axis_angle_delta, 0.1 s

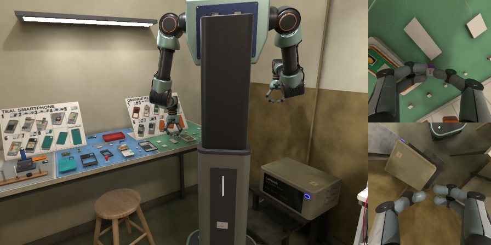R 490 -322 230, 0 0 -100, 20 98 0, 13, tips 0 -15 130, 12 14 130, -12 15 131. L 391 329 24, 0 0 -100, 6 100 0, 9, tips 0 15 130, 12 -12 130, -12 -11 130. Base. Camera -969 5 511, 95 17 -27, 17 -98 -3

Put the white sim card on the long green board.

right position: 0.0 0.0 0.0; gripper: 1.3; thumb: 0.0 0.0 0.0; index: 0.0 0.0 0.0; middle: 0.0 0.0 0.0
left position: 0.4 -1.7 0.1; rotation: 0.00 0.01 -1.00 9.2; gripper: 0.0; thumb: 0.0 -0.3 -0.2; index: 0.0 0.2 -0.1; middle: 0.0 0.3 -0.1
base: 0.0 0.0 0.0
